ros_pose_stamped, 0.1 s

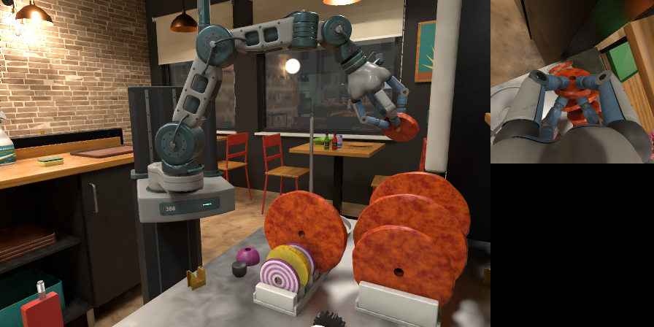R 445 528 329, 18 56 -81, 90 -43 -9, 20, tips 0 -19 155, 20 0 156, 0 20 155, -20 0 155. Base. Camera 1122 -96 382, -93 31 -19, 32 95 -3
pose: {position: {x: 0.4447, y: 0.5283, z: 0.3291}, orientation: {x: -0.811, y: -0.497, z: -0.236, w: 0.200}}
gripper: {position: 0.0202}
thumb: {thumb_x: 0.0000, thumb_y: -0.0194, thumb_z: 0.1547}
index: {index_x: 0.0200, index_y: 0.0000, index_z: 0.1558}
middle: {middle_x: 0.0000, middle_y: 0.0198, middle_z: 0.1553}
ring: {ring_x: -0.0201, ring_y: 0.0000, ring_z: 0.1554}
base: {forward: 0.0000, left: 0.0000, turn_left: 0.000}

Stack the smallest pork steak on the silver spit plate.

pose: {position: {x: 0.4262, y: 0.4730, z: 0.3637}, orientation: {x: -0.784, y: -0.464, z: -0.242, w: 0.334}}
gripper: {position: 0.0055}
thumb: {thumb_x: 0.0000, thumb_y: 0.0068, thumb_z: 0.1380}
index: {index_x: -0.0197, index_y: -0.0010, index_z: 0.1259}
middle: {middle_x: 0.0000, middle_y: -0.0188, middle_z: 0.1273}
ring: {ring_x: 0.0185, ring_y: -0.0010, ring_z: 0.1266}
